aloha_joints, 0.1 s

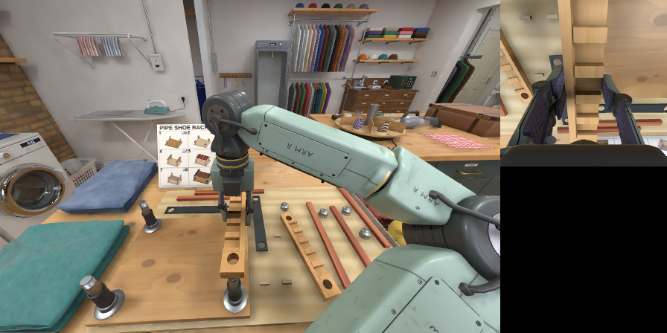R joints 86 112 -55 123 -52 105 67, 527 -86 192, 0 -1 -100, 31 95 -1, 43. Torso joints 617. Base. Camera 241 -28 510, 81 -26 -52, -31 -95 0
[1.494, 1.948, -0.962, 2.139, -0.914, 1.828, 1.162, 0.36, 0.617, 0.000, 0.000, 0.000]

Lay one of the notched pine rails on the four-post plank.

[1.503, 1.957, -0.985, 2.170, -0.905, 1.782, 1.135, 0.28, 0.617, 0.000, 0.000, 0.000]
